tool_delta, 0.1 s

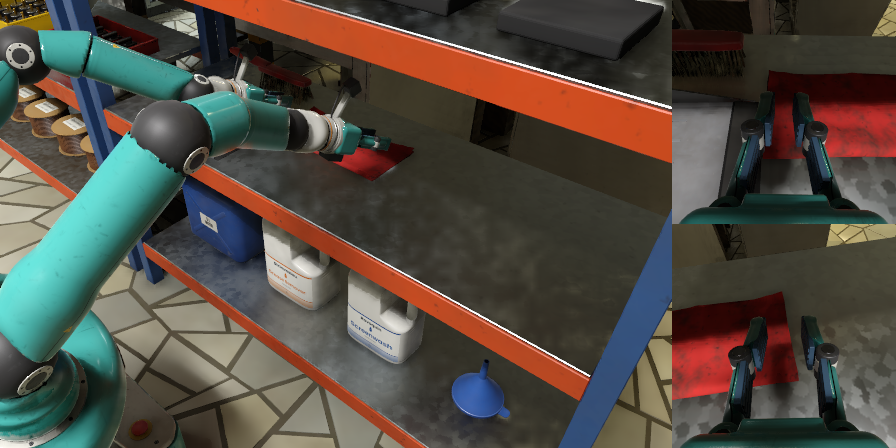R 76 571 962, 68 43 59, 66 0 -76, 32. L -121 572 1133, 63 39 67, 73 0 -68, 17. Camera 1278, 0 63 77, 100 0 0

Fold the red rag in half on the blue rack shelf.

R496507452501505499527 L497503451503501499534
